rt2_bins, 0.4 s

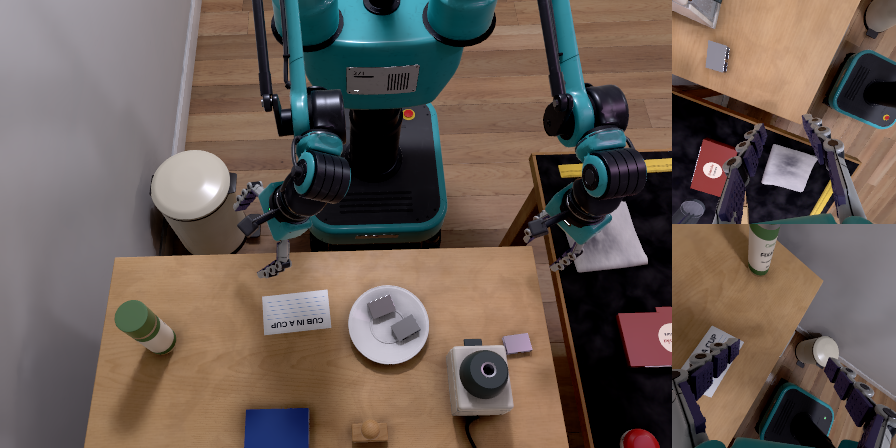R 627 -269 135, 0 -54 -84, -92 -34 22, 116. L 640 260 93, 2 -7 -100, -82 -57 2, 55. Camera 1032 -101 1040, -43 -2 -90, 2 100 -3

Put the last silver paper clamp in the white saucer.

0 126 123 130 129 128 128 0 191 107 120 127 125 72 133
